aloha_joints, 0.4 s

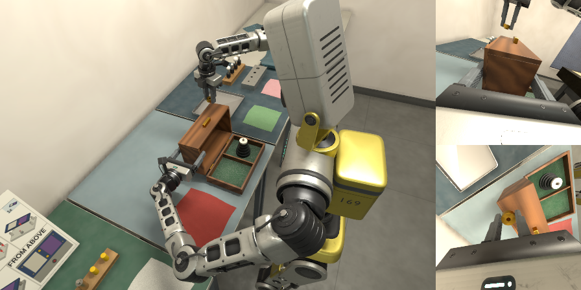R joints 120 56 -116 94 -74 88 -33, 463 -315 241, 0 0 -100, -92 39 0, 28. L joints 52 22 -70 71 -28 52 85, 461 -85 155, -13 -99 0, -99 13 8, 91. Torso joints 469. Base. Camera 95 503 910, 27 -63 -73, -94 -33 -6
[0.909, 0.376, -1.226, 1.246, -0.491, 0.906, 1.479, 0.83, 2.087, 0.978, -2.029, 1.637, -1.294, 1.533, -0.577, 0.26, 0.469, 0.000, 0.000, 0.000]

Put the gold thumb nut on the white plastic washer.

[0.910, 0.373, -1.228, 1.244, -0.494, 0.914, 1.476, 0.80, 2.106, 1.063, -1.996, 1.797, -1.310, 1.563, -0.788, 0.00, 0.469, 0.000, 0.000, 0.000]
